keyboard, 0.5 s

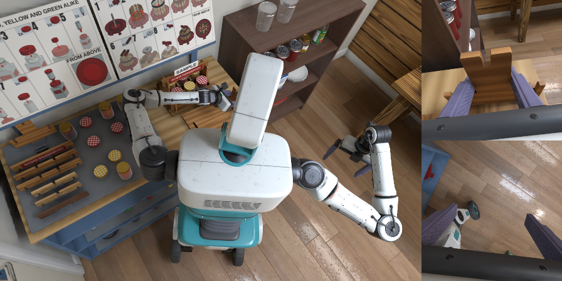R 620 1046 476, 0 100 0, 84 0 -54, 128. L 223 1141 865, 69 57 44, 54 -1 -84, 58. Base. Camera 2054, 7 88 48, 100 -8 0

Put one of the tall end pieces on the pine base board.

L> a1 f15 w1 x10
